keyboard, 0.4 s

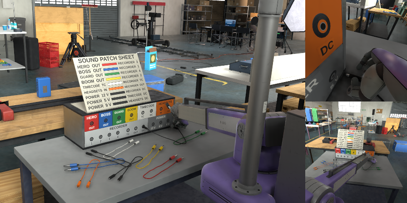R 174 739 1986, -34 86 38, 76 1 65, 7, tips 17 29 104, 18 67 105, 6 36 86, -8 32 79, -18 32 71. Base. Camera 751, 1 28 96, 100 -4 0

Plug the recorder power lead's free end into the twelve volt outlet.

> f2 x1
